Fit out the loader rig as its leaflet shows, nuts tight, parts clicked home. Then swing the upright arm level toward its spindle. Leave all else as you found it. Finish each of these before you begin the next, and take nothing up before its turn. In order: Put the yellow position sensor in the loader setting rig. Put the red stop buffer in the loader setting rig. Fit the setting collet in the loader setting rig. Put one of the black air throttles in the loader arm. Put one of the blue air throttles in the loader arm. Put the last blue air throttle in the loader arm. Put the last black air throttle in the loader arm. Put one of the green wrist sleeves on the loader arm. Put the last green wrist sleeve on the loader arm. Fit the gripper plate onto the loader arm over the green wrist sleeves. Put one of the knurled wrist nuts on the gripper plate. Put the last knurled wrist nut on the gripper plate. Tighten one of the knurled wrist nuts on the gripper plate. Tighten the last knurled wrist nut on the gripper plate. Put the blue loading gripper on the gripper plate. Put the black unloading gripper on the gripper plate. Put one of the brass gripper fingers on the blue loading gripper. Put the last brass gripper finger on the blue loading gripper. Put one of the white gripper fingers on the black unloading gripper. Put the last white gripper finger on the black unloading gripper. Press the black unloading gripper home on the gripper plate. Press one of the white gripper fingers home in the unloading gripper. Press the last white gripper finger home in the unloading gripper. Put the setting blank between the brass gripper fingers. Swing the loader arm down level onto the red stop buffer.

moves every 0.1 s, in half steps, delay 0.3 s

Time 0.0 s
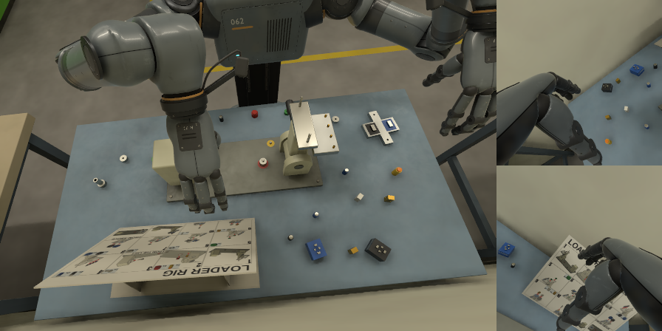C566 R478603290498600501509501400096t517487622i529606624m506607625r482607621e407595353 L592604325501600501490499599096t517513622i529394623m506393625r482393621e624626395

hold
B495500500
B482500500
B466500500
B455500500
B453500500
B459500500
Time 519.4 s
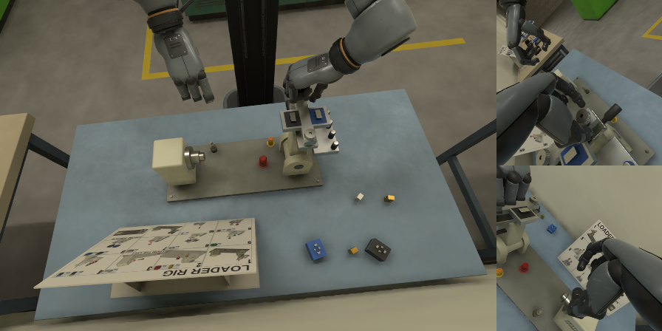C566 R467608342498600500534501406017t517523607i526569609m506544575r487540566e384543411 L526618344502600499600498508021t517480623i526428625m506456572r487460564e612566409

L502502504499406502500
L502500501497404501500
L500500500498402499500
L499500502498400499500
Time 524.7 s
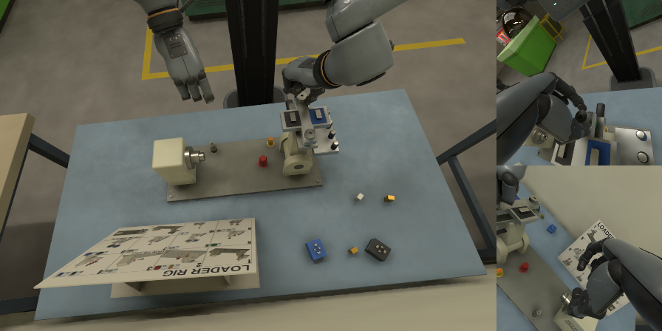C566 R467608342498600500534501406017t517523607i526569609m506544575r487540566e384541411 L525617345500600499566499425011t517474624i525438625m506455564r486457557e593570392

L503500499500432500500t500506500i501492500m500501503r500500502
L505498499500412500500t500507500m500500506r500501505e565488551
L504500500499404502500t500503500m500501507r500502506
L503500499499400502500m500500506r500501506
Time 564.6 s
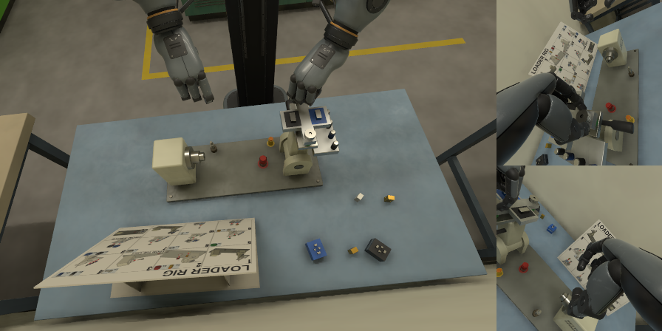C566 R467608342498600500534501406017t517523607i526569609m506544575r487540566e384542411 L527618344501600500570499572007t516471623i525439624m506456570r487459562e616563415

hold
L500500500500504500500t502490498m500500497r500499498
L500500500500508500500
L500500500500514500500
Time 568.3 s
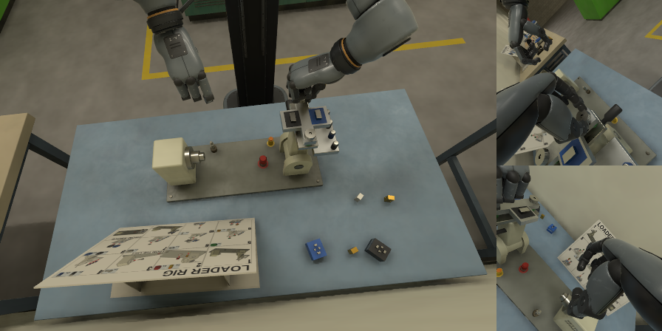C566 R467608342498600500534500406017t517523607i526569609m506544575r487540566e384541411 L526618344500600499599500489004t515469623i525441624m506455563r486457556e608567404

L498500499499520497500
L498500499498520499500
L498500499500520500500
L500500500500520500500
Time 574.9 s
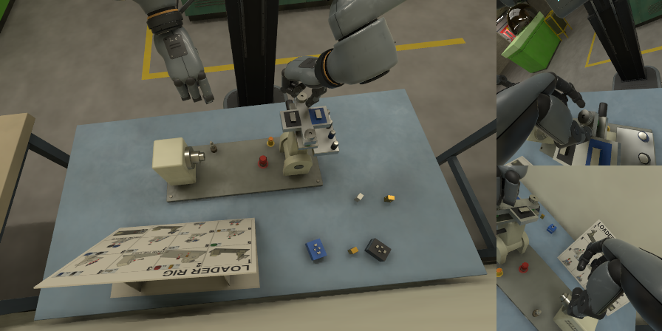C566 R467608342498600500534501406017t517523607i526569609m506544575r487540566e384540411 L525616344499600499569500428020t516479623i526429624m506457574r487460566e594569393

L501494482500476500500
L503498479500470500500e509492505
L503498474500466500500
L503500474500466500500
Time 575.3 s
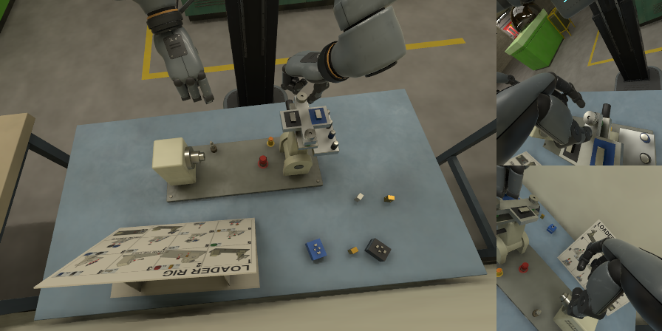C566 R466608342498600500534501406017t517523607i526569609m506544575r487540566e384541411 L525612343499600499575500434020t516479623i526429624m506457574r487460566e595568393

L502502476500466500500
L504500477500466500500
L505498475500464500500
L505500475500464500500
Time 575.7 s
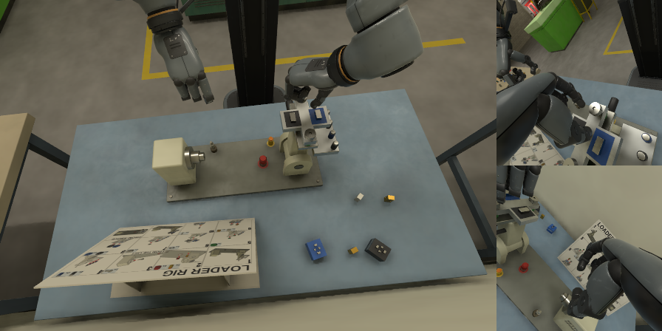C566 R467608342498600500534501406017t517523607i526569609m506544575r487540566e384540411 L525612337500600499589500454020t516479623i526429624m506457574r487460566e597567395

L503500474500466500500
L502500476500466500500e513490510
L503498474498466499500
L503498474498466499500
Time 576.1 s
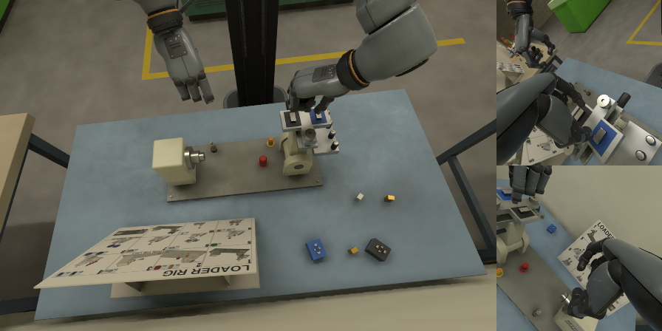C566 R467608342498600500534501406017t517523607i526569609m506544575r487540566e384540411 L526612332500600499597499476020t516479623i526429624m506457574r487460566e599567396

L504500477500466500500
L504500477499466502500
L502500476499466502500
L504502477500468500500
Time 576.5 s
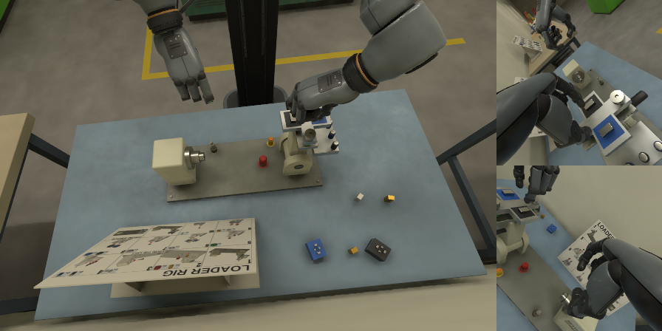C566 R466608342498600500534501406017t517523607i526569609m506544575r487540566e384541411 L527612326501600500600499505020t516479623i526429624m506457574r487460566e601565398

L502504480498472499500
L500508484498478499500
L499510490500486500500
L501510494500492500500e502494501
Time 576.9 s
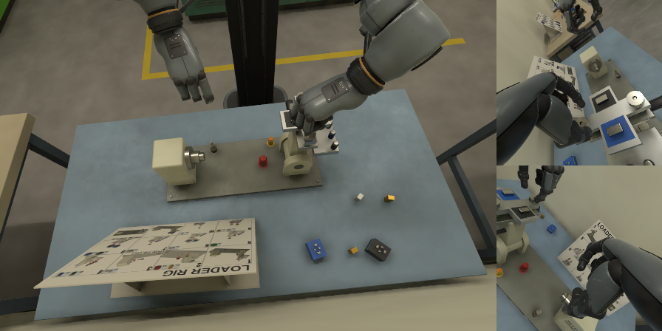C566 R467608342498600500534501406017t517523607i526569609m506544575r487540566e384541411 L528612321501600500595499530020t516479623i526429624m506457574r487460566e602564399

L502506497500494500500
L501502498
hold
hold
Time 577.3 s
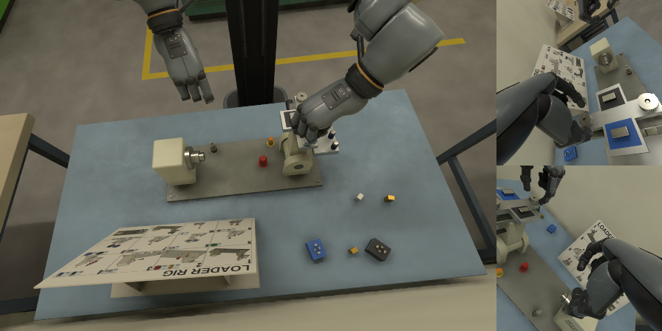C566 R467608342498600500534501406017t517523607i526569609m506544575r487540566e384541411 L528615319501600500592499539020t516479623i526429624m506457574r487460566e603564399

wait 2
L500502500
L499506497
L499508497
L501508498
L500508500
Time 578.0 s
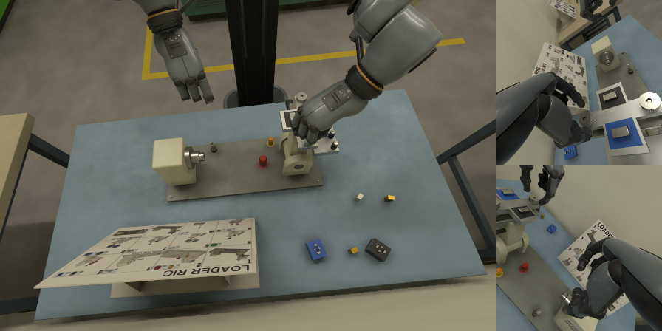C566 R467608342498600500534501406017t517523607i526569609m506544575r487540566e384541411 L528615318501600500592499540020t516479623i526429624m506457574r487460566e602564398

L500508500
L500506500
hold
hold
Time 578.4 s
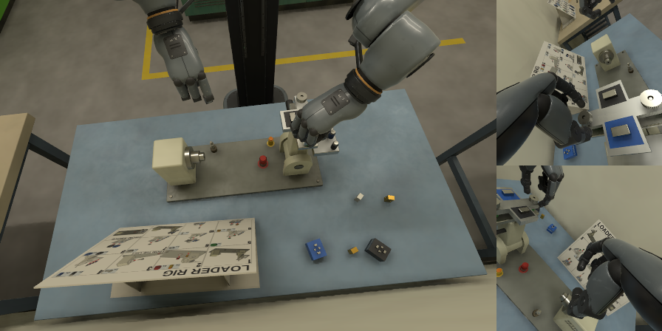C566 R467608342498600500534501406017t517523607i526569609m506544575r487540566e384541411 L528617318501600500592499540020t516479623i526429624m506457574r487460566e602565398

L499500502
hold
hold
Lt500496500i499504500
hold
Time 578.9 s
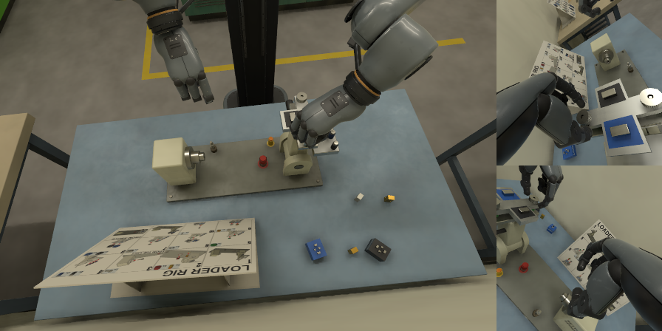C566 R467608342498600500534501406017t517523607i526569609m506544575r487540566e384541411 L528618318501600500592499540020t516479623i526429624m506457574r487460566e602565398

Lt500496500
Lt500497500i499504500
Lt500497500
Lt500502500i499504500
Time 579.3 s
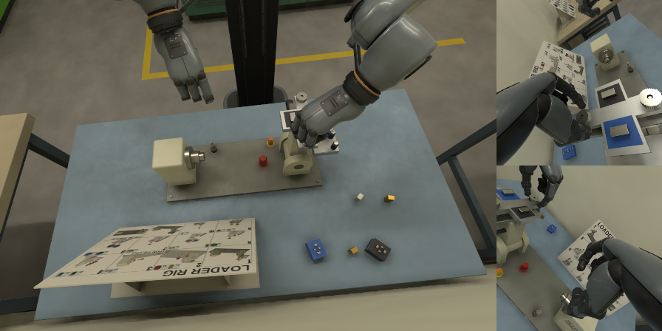C566 R467608342498600500534501406017t517523607i526569609m506544575r487540566e384541411 L528618318501600500592499540015t517476623i525432625m506457574r487460566e602565398

Li499504500
hold
Lt501494499i500505498
Lt502480495i499516493m500500498r500500498
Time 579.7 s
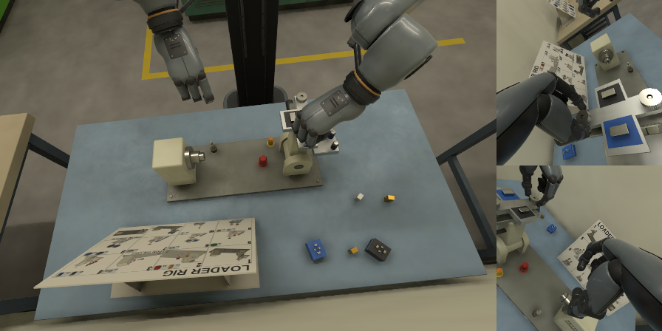C566 R467608342498600500534501406017t517523607i526569609m506544575r487540566e384541411 L528617318501600500592499540013t516476623i525437625m506457574r487460566e602565398

Lt503470490i498526487m500500497r500500497
Lt502477493i498520491m500500497
Lt504478493i498520491m500500497r500500497
Lt505475492i498524490m500500497r500500497
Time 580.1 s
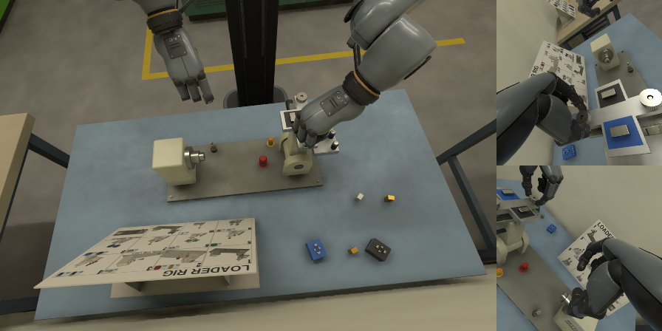C566 R467608342498600500534501406017t517523607i526569609m506544575r487540566e384541411 L528618318501600500592499540008t516473623i525439624m506457573r487460565e602565398

Lt506472490i498526487m500500497
Lt506469488i498529485m500500497r500500497
Lm500500497
Lm500500497r500499497
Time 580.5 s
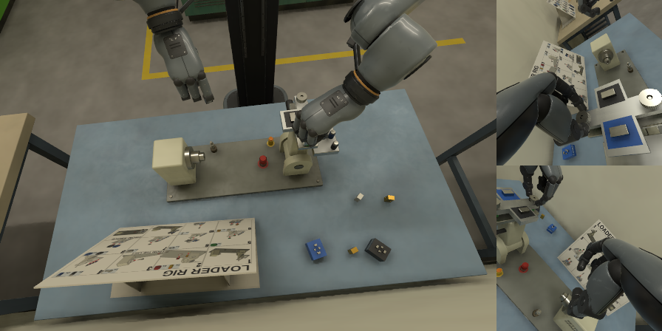C566 R466608342498600500534501406017t517523607i526569609m506544575r487540566e384541411 L528618318501600500592499540008t515472623i525439624m506456569r487460561e602565398

Lm500500497
L501500498500504500500
L501500498500506500500m500499498r500499499
L501500498500510500500
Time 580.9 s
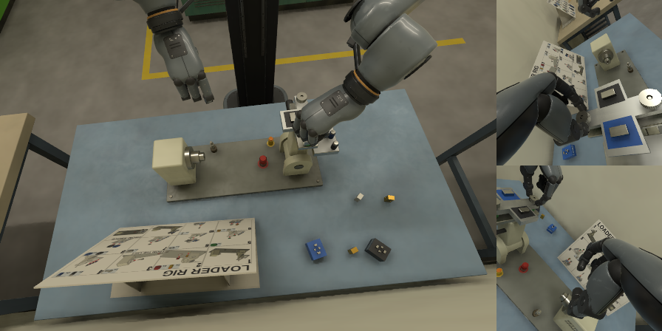C566 R467608342498600500534501406017t517523607i526569609m506544575r487540566e384541411 L528618318501600500592499540008t515472623i525439624m506456565r487459558e602565398

L500500500500514500500
L500500500500514500500
L500500500500514500500
L500500500500514500500
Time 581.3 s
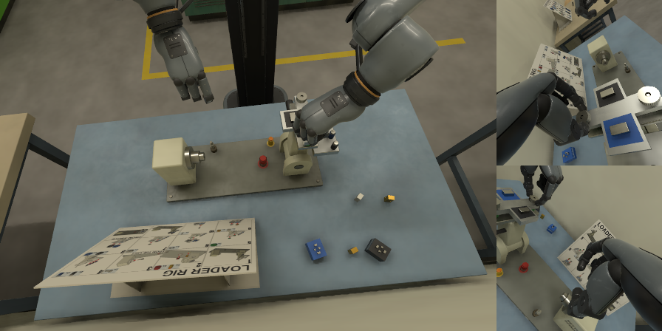C566 R466608342498600500534500406017t517523607i526569609m506544575r487540566e384541411 L528618318501600500594499534008t516472623i525439624m506455563r487458557e601566398

L500500500500514500500
L500500500500516500500
L500500500500514500500
L499500502500510500500
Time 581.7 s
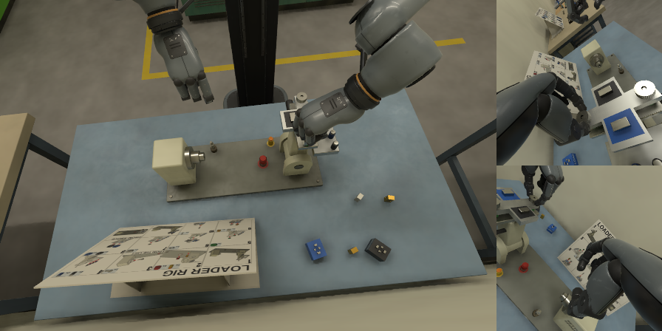C566 R466608342498600500534501406017t517523607i526569609m506544575r487540566e384541411 L528618318501600500597499524008t517472623i525439624m506455563r487458557e599567396

L499500502500508500500
L499500502500508500500
hold
L500500500500506500500
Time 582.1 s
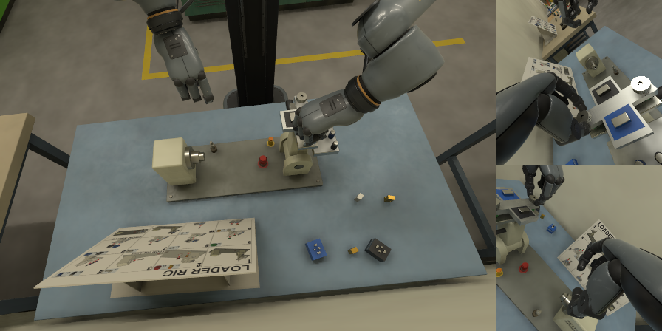C566 R467608342498600500534501406017t517523607i526569609m506544575r487540566e384541411 L528618318501600499599499517009t517472623i525439624m506455563r487458557e598567395

L500500500500506500500
hold
L500500500500504500500
hold
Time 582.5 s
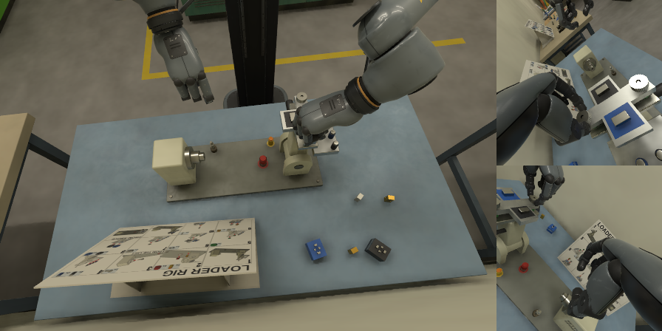C566 R467608342498600500534501406017t517523607i526569609m506544575r487540566e384541411 L528618318501600499599499513009t518472623i525439624m506455563r487458557e597568395

L502500501500504500500
hold
L500500500501504498500
hold
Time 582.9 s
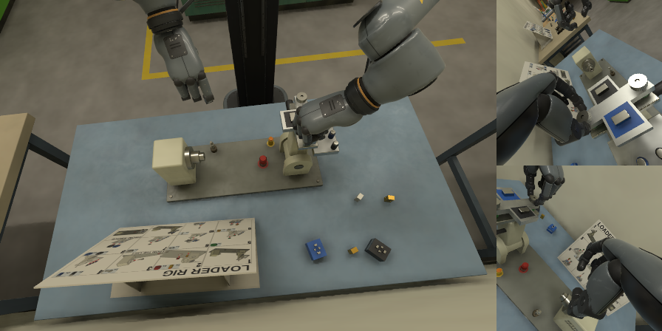C566 R467608342498600500534501406017t517523607i526569609m506544575r487540566e384541411 L528618318501600499599499511009t518472623i525439624m506455563r487458557e597568394

L502500501500502500500
hold
hold
Lt501483495i499516494
Lt500499500i500501500
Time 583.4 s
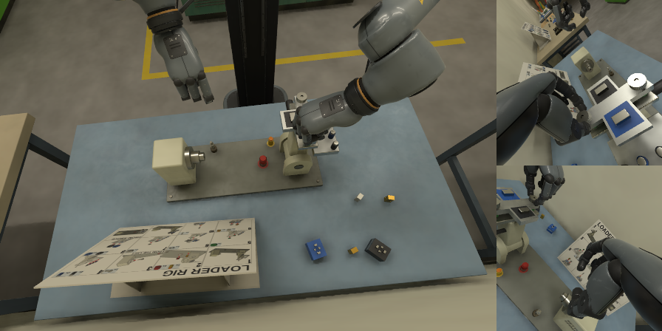C566 R466608342498600500534501406017t517523607i526569609m506544575r487540566e384541411 L528618318501600500599499510009t518473623i525439624m506455563r487458557e596568394

Lt500501500i500499500
Lt500502500i500499500
Lt500502500i500499500
Lt500502500i500499500
Lt500505500i501494500m500501504r500501504
Lt500504500i501492500m500502507r500502506
Lt499502500i500494500m500501509r500502506
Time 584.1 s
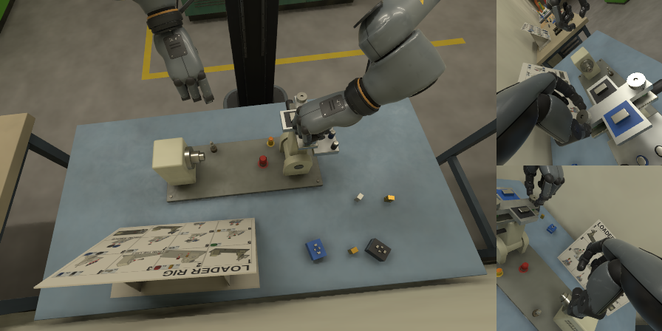C566 R466608342498600500534501406017t517523607i526569609m506544575r487540566e384541411 L528618318501600500600499510013t518475623i525436625m506455563r487458557e596568394

Li500498500r500501505
Lm500499504r500500504
Lm500499502
Lm500499502
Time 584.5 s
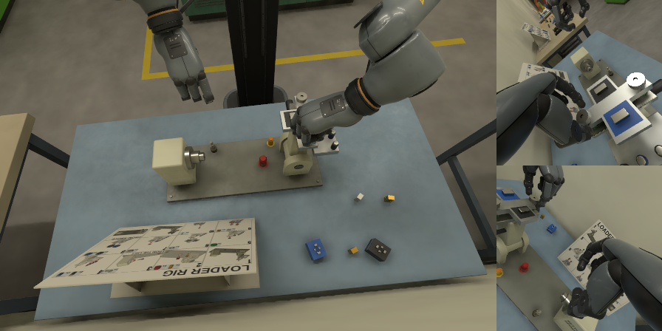C566 R467608342498600500534501406017t517523607i526569609m506544575r487540566e384541411 L528618318501600500600499510019t517479623i526429625m506457571r487460563e596568394

Lm500500501
hold
L500498500
R500498500501500498500 L500494500
R503496499503498495500 L500490500
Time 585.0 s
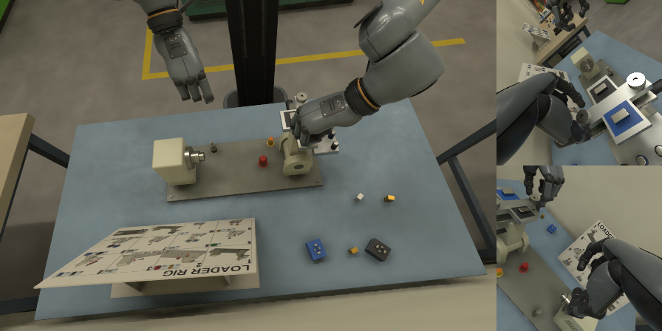C566 R467608342498600500534501406017t517523607i526569609m506544575r487540566e384541411 L528618318501600500600499510020t517479623i526429625m506456575r487460566e596568394

R503494499502498492500 L499484502
R503492499503498490500 L500480500
R503490499505496487500 L502478497498498499500
R504488498507496483500 L510480487496494500500
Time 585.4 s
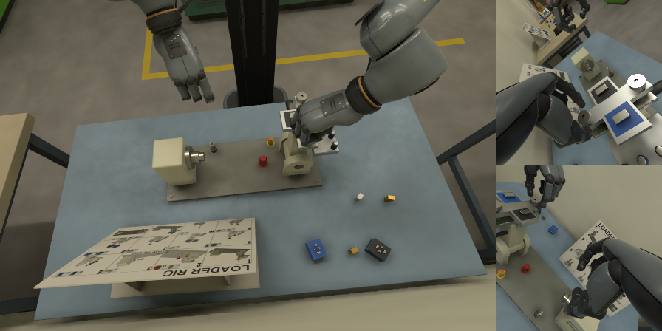C566 R467608342501600501535501406017t517523607i526569609m506544575r487540566e384541411 L528616318501600500600499510020t517479623i526429625m506456575r487460566e596567394

R506488497508496482500 L517484478491490499500e507486504
R506488497508496482500 L523488467489488498500
R505488499508496482500 L528490459485486498500
R505488499507496481500 L531496451483484497500
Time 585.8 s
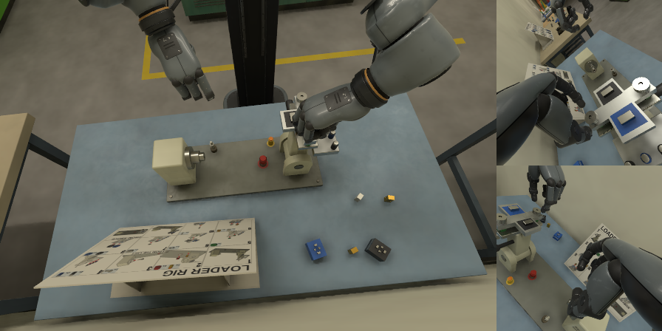C566 R469605342512599506538501407017t517523607i526569609m506544575r487540566e383542413 L530611315502600496599499514020t517479623i526429625m506456575r487460566e597565394

R505490499506496482500 L528498447483484497500
R505490499506496485500 L527502446483486497500
R504492498504498489500 L526504448484488495500
R504494498503498490500 L521506459489492496500
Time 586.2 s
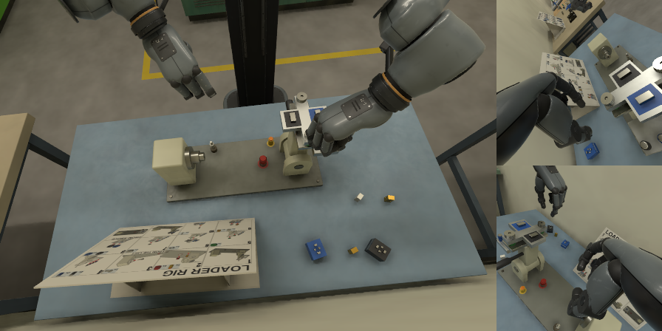C566 R470602342525596512541501409017t517523607i526569609m506544575r487540566e381543415 L536610305504599485597499525020t517479623i526429625m506456575r487460566e597564395

L514502471492494498500e493496496
R502498501502500497500 L506500485494496499500
R502498501501500498500
L502502501
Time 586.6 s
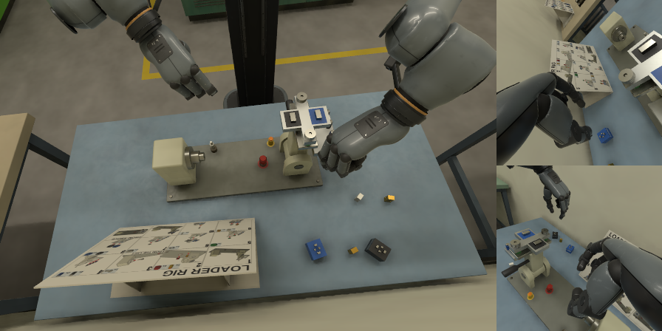C566 R471601341531594515543501409017t517523607i526569609m506544575r487540566e381544415 L541611295508597478595499532020t517479623i526429625m506456575r487460566e595565393

hold
hold
B504500500
B516500500
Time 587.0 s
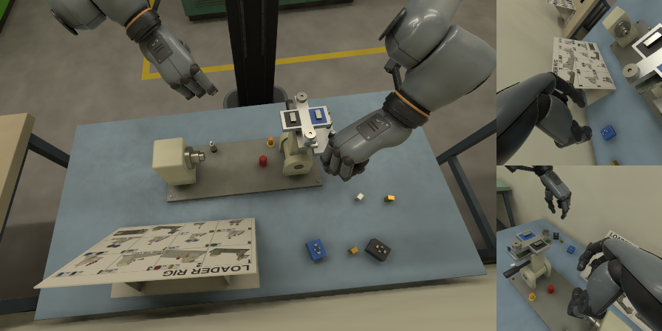C566 R471601341532593516543501409017t517523607i526569609m506544575r487540566e381544415 L541611295509597476595500532020t517479623i526429625m506456575r487460566e595564393

B530500500
B541500500
L501510487 B544500500
B538500500
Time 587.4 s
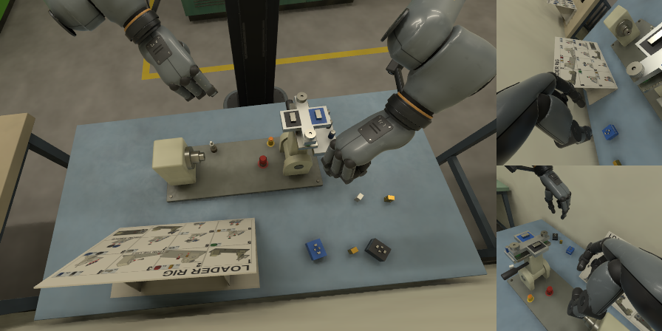C566 R472600337532594515542500409017t517523607i526569609m506544575r487540566e382544409 L542610290509597475595500532020t517479623i526429625m506456575r487460566e596564387

B525500500
R498492515
hold
hold
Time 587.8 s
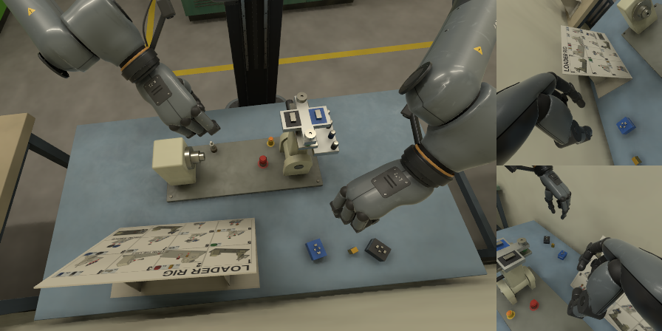C566 R474602317532593517543502410017t517523607i526569609m506544575r487540566e383544393 L544613270508597477595499532020t517479623i526429625m506456575r487460566e597564371

hold
hold
hold
hold
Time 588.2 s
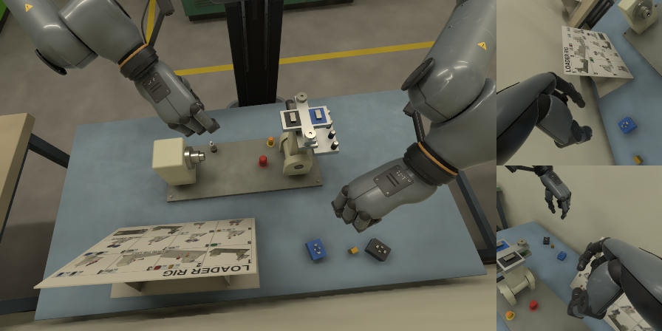C566 R473600322532594515542500409017t517523607i526569609m506544575r487540566e383543394 L543609275508597475595500532020t517479623i526429625m506456575r487460566e598564371

hold
hold
hold
L500502500
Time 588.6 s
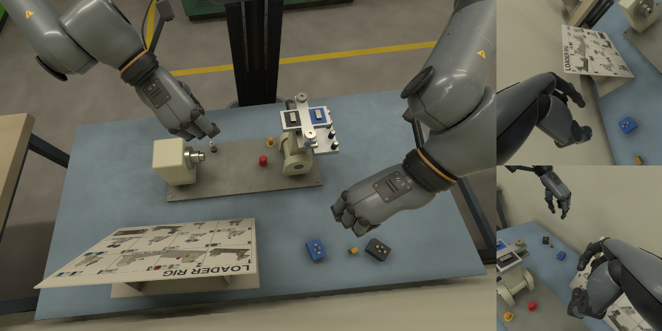C566 R473602318532593516543501409017t517523607i526569609m506544575r487540566e383544393 L543612271508597477595499532020t517479623i526429625m506456575r487460566e597565371

L501510494
Re500508500 L500514496e500510500
Re501514503 L499514502e500516500
R500496504e500518504 L500516504e500522500
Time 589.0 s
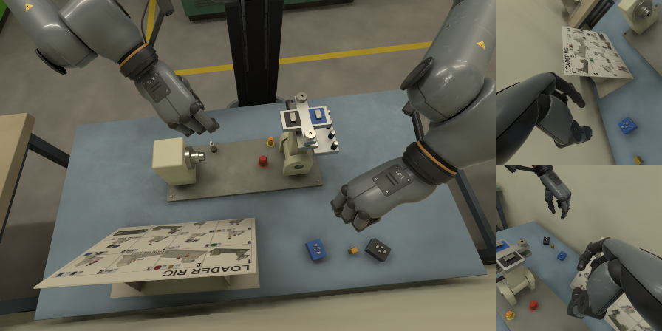C566 R473601319532593516542501409017t517523607i526569609m506544575r487540566e383544393 L543612272509597476595500532020t517479623i526429625m506456575r487460566e597565371

Re500520504 L501522503e500526500
Re500524504 L500530500e500530500
Re501528503 L501536498e500534500
Re501528503 L501536498e500536500
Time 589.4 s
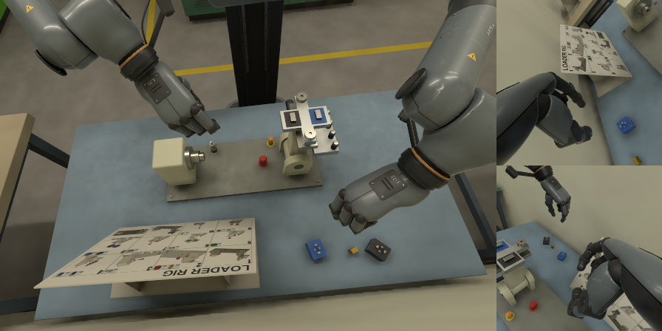C566 R473601319532594515542501409017t517523607i526569609m506544575r487540566e383547394 L543616273508597476595500532020t517479623i526429625m506456575r487460566e597569371

Re501528503 L500538500e498536499
Re501528503 L499540502e500538500
Re502528501 L499542502e500538500
Re502528501 L500538500e500536500
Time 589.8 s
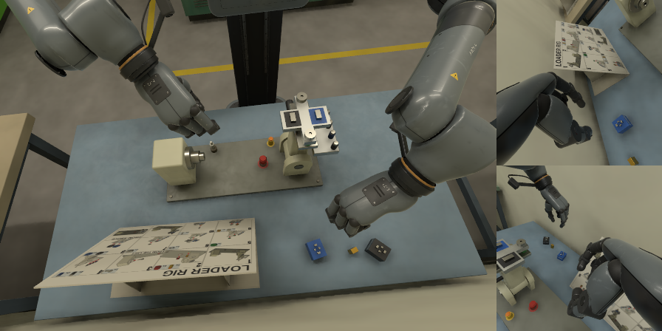C566 R473601319532594516542501409017t517523607i526569609m506544575r487540566e383552394 L543623272508597476595500532020t517479623i526429625m506456575r487460566e597575371

Re502528501 L500536500e500536500
R500500500e503528499 L500532500e500534500
Re503528499 L500532500e500534500
Re503530499 L500534500e500534500
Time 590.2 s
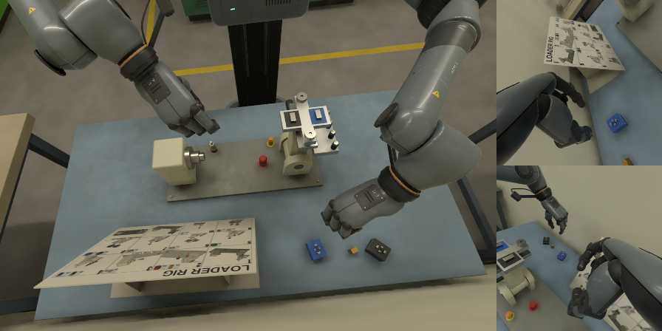C566 R473601319532593516542501409017t517523607i526569609m506544575r487540566e383559395 L543633272509597476595500532020t517479623i526429625m506456575r487460566e597585371

Re504532498 L500534500e500536500
Re504532498 L500530500e500534500
R500500500e504528498 L500522500e500530500
Re504522498 L500518500e500522500
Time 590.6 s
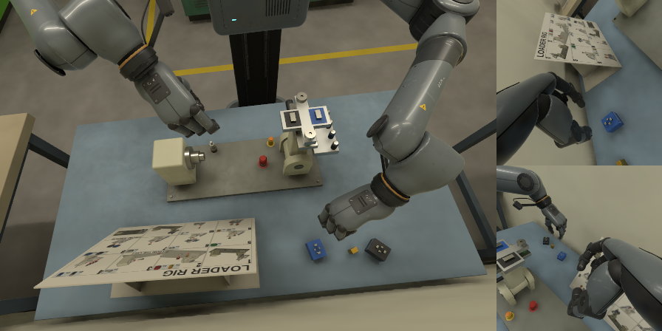C566 R473601319532594516542501409017t517523607i526569609m506544575r487540566e384566395 L543640272509597476595500532020t517479623i526429625m506456575r487460566e597593371

L500514500
L502510501
hold
hold
